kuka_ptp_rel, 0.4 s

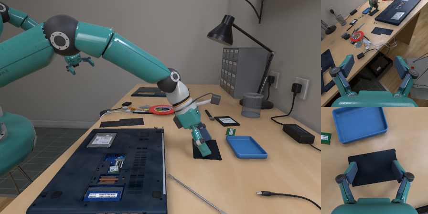R joints 32 47 65 130 -35 54, 597 -612 11, 31 -44 -85, -82 -57 0, 85. L joints 7 22 108 54 58 38, 496 90 197, 18 -87 -46, -95 -2 -32, 96. Torso joints 416. Camera 140 -926 300, 62 73 -29, 76 -65 0

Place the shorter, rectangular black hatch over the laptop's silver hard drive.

R: PTP_REL {A1 -2.14, A2 2.59, A3 -4.20, A4 -3.41, A5 -9.25, A6 14.77}
R: GRIP(85.0)
